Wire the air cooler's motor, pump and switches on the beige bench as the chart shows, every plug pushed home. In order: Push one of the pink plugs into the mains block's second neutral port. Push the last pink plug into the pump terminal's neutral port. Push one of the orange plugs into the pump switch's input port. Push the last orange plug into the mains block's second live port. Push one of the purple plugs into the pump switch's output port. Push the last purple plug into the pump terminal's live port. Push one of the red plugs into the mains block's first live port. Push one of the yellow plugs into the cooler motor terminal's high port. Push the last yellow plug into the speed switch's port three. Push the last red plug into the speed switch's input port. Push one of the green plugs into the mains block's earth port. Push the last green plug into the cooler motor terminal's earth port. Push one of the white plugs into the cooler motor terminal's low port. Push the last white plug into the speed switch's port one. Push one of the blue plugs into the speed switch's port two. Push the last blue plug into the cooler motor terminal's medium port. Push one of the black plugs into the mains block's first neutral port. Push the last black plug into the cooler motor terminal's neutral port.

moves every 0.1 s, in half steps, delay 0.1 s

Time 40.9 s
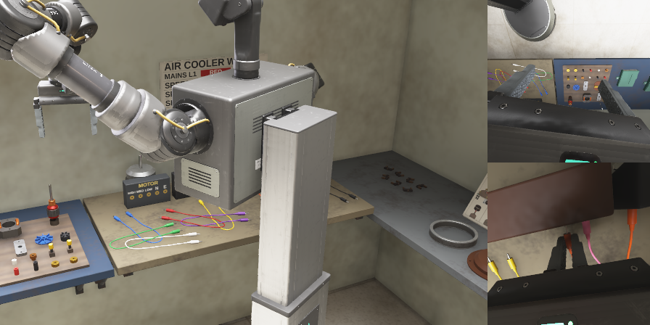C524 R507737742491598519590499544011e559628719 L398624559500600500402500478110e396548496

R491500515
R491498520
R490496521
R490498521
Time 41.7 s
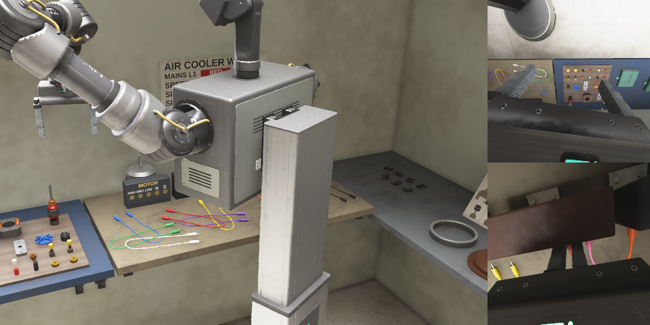C524 R505737745492598517589499545011e555629719 L398624558500600500402500478110e396548496

R502498496
R503498493
hold
R501498494
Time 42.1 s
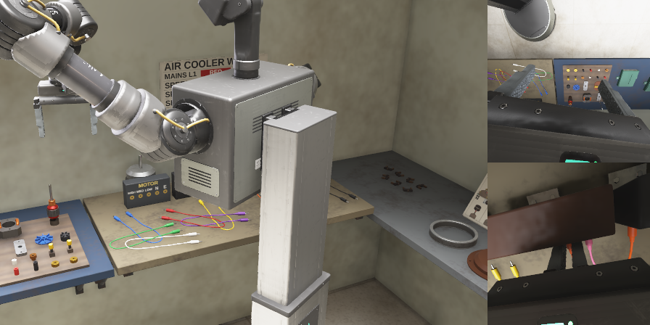C524 R505737745491598519590499544011e557629719 L398624560500600500403500478110e396548496

hold
hold
R501498494498500501514
R501498494498500501510
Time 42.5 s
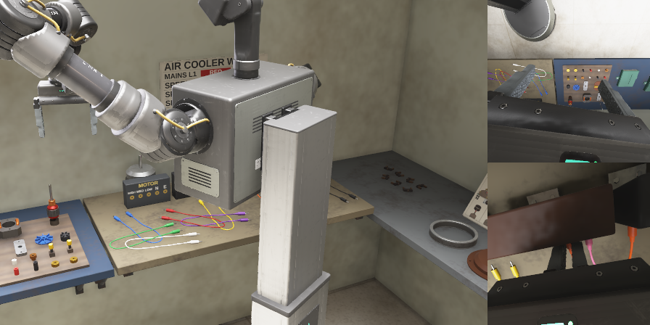C524 R505737745491598519590499544011e557629719 L398624559500600500403500478110e396548496

hold
hold
hold
hold
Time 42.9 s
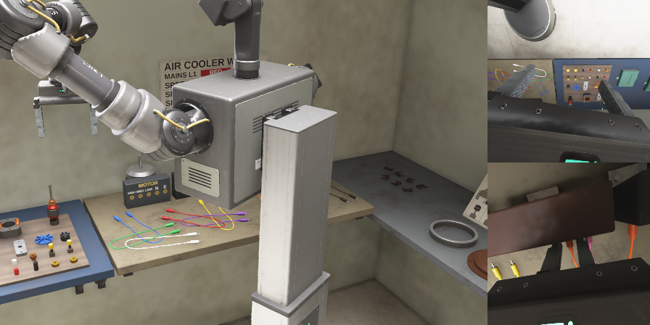C524 R505737745491598519590500544025e557629719 L398624559500600500402500478110e396548496

R500494500
R502484499500498500507
R503472491
R506462480500500500500
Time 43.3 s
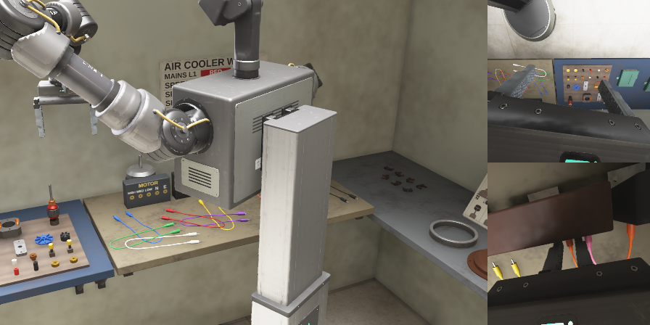C524 R506735745491598519589500545021e559627719 L398624559500600500402500478110e396548496

R507466467500506500505e519476500
R505480452499514498500
R498494442497532499500
R493500433494554499500
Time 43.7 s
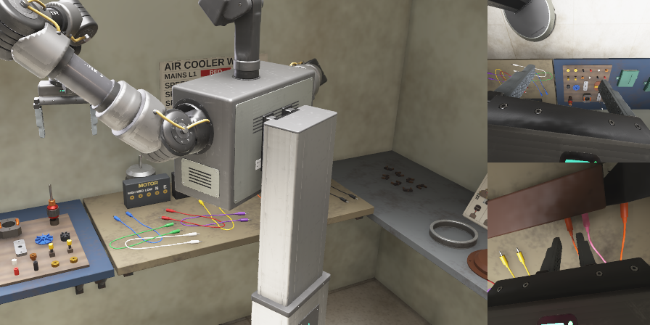C524 R507729737492598519592500538026e561624719 L398624559500600500403500478110e396548496

R490500426494572499500
R489498424494582499500
R489498421493588500500
R488500422493590500500
